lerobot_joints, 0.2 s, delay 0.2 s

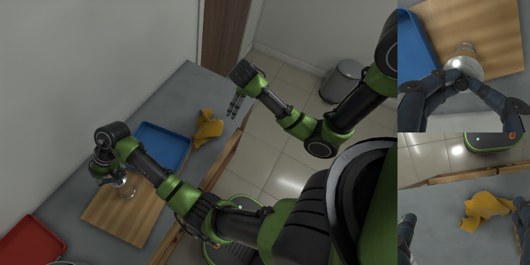R joints -4 -7 122 -43 -111 -104, 398 -270 223, 0 0 -100, 0 100 0, 126, tips 0 -75 146, 12 74 147, -12 74 147. L joints -1 17 87 -37 -95 -105, 587 270 189, 1 -5 -100, 18 98 -5, 9, tips 0 13 144, 12 -13 146, -12 -12 146. Torso joints 732. Base. Camera 201 342 978, 28 -44 -85, -80 -60 4
{"right_j1.pos": -3.7, "right_j2.pos": -7.4, "right_j3.pos": 122.2, "right_j4.pos": -43.1, "right_j5.pos": -110.8, "right_j6.pos": -103.9, "right_grip.pos": 100, "right_thumb_x.pos": 0.0, "right_thumb_y.pos": -74.9, "right_thumb_z.pos": 145.6, "right_index_x.pos": 11.5, "right_index_y.pos": 73.6, "right_index_z.pos": 146.7, "right_middle_x.pos": -11.5, "right_middle_y.pos": 73.7, "right_middle_z.pos": 146.7, "left_j1.pos": -1.2, "left_j2.pos": 17.5, "left_j3.pos": 86.8, "left_j4.pos": -36.9, "left_j5.pos": -94.9, "left_j6.pos": -105.0, "left_grip.pos": 7, "left_thumb_x.pos": 0.0, "left_thumb_y.pos": 13.2, "left_thumb_z.pos": 144.2, "left_index_x.pos": 11.5, "left_index_y.pos": -13.1, "left_index_z.pos": 145.6, "left_middle_x.pos": -11.5, "left_middle_y.pos": -11.9, "left_middle_z.pos": 146.0, "t1.pos": 732.4, "forward.pos": 0.0, "left.pos": 0.0, "turn_left.pos": 0.0}

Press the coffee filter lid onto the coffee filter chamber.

{"right_j1.pos": -3.7, "right_j2.pos": -7.5, "right_j3.pos": 122.3, "right_j4.pos": -43.1, "right_j5.pos": -110.8, "right_j6.pos": -103.9, "right_grip.pos": 100, "right_thumb_x.pos": 0.0, "right_thumb_y.pos": -74.8, "right_thumb_z.pos": 145.6, "right_index_x.pos": 11.5, "right_index_y.pos": 73.6, "right_index_z.pos": 146.8, "right_middle_x.pos": -11.5, "right_middle_y.pos": 73.6, "right_middle_z.pos": 146.8, "left_j1.pos": -1.1, "left_j2.pos": 17.5, "left_j3.pos": 87.2, "left_j4.pos": -36.8, "left_j5.pos": -95.2, "left_j6.pos": -105.3, "left_grip.pos": 0, "left_thumb_x.pos": 0.0, "left_thumb_y.pos": 0.0, "left_thumb_z.pos": 138.4, "left_index_x.pos": 11.5, "left_index_y.pos": -1.9, "left_index_z.pos": 141.6, "left_middle_x.pos": -11.5, "left_middle_y.pos": 0.0, "left_middle_z.pos": 141.2, "t1.pos": 732.6, "forward.pos": -0.1, "left.pos": 0.0, "turn_left.pos": 0.0}
